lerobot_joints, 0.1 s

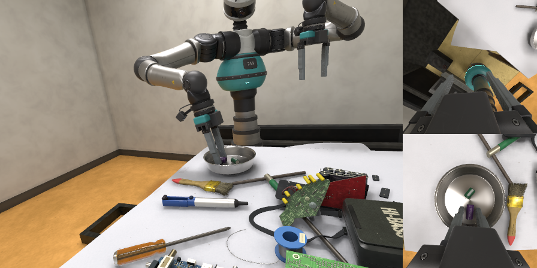R joints 55 70 -71 100 80 -65 -13, 409 -300 779, 18 17 -97, 66 -75 0, 28. L joints 87 37 -71 114 95 -107 78, 350 85 973, 0 0 -100, 0 -100 0, 80. Torso joints 182. Camera 988 -510 1031, -93 26 -27, 30 95 -12
{"right_j1.pos": 55.2, "right_j2.pos": 70.2, "right_j3.pos": -71.0, "right_j4.pos": 100.5, "right_j5.pos": 79.6, "right_j6.pos": -64.5, "right_j7.pos": -13.0, "right_grip.pos": 35, "left_j1.pos": 87.4, "left_j2.pos": 36.5, "left_j3.pos": -71.0, "left_j4.pos": 114.4, "left_j5.pos": 95.4, "left_j6.pos": -106.7, "left_j7.pos": 78.4, "left_grip.pos": 100, "t1.pos": 182.3}

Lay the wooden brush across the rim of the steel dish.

{"right_j1.pos": 57.1, "right_j2.pos": 71.0, "right_j3.pos": -69.8, "right_j4.pos": 101.4, "right_j5.pos": 80.9, "right_j6.pos": -67.6, "right_j7.pos": -13.0, "right_grip.pos": 34, "left_j1.pos": 87.3, "left_j2.pos": 36.6, "left_j3.pos": -71.0, "left_j4.pos": 114.5, "left_j5.pos": 95.4, "left_j6.pos": -106.7, "left_j7.pos": 78.4, "left_grip.pos": 100, "t1.pos": 182.3}
